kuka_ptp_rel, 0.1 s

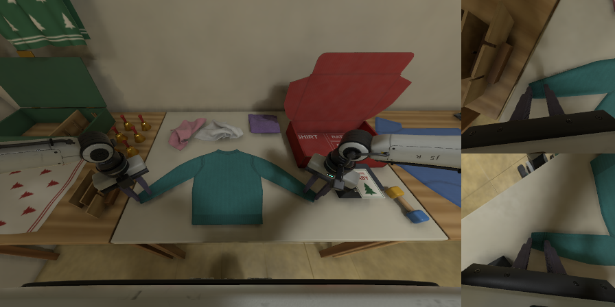R joints 97 59 -124 110 -97 62 -90, 404 -303 19, 0 0 -100, 62 78 0, 32. L joints 94 63 -121 110 82 -64 86, 399 325 19, 0 0 -100, 61 -79 0, 32. Torso joints 347. Base. Head 0 50. Camera 147 0 551, 64 0 -77, 0 -100 0

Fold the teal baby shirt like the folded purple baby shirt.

R: PTP_REL {A1 -0.17, A2 -0.18, A3 -0.01, A4 -0.06, A5 -0.11, A6 -0.14, A7 0.19}
L: PTP_REL {A1 -0.24, A2 -0.07, A3 -0.05, A4 -0.08, A5 -0.18, A6 0.22, A7 0.08}
